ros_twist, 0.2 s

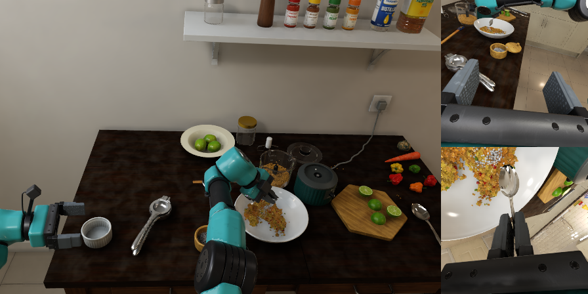R 865 -222 123, 18 -66 -73, 81 -32 49, 7. L 515 230 218, 45 -89 -10, -89 -46 0, 91. Camera 20 -235 949, 77 17 -61, 27 -96 6

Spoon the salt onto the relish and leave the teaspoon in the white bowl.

right_twist: {linear: {x: 0.003, y: 0.014, z: -0.002}, angular: {x: -0.15, y: 0.04, z: -0.04}}
right_gripper: {position: 0.000}
left_twist: {linear: {x: 0.000, y: 0.000, z: 0.000}, angular: {x: 0.00, y: 0.00, z: 0.00}}
left_gripper: {position: 0.091}
